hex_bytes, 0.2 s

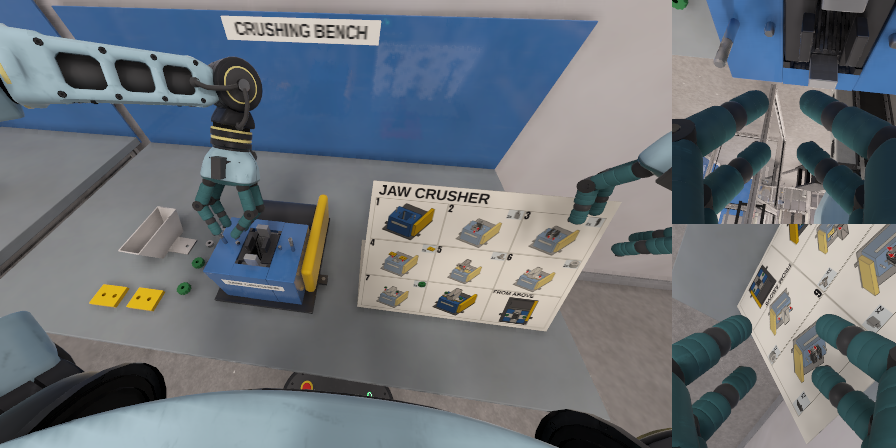R 355 232 173, 1 100 0, -42 0 91, 36, tips 19 -26 131, 19 26 131, -19 26 131, -19 -26 131. L -189 322 242, -17 83 -53, 98 12 -13, 17, tips 19 17 131, 19 -17 131, -19 -16 131, -19 16 132. Camera 546, 0 80 61, 100 0 0

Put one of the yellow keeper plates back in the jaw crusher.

800800800800800800AB98008008008008008008008008008008008007F376783279185A73083E8008C08008007378018007368018008CA801
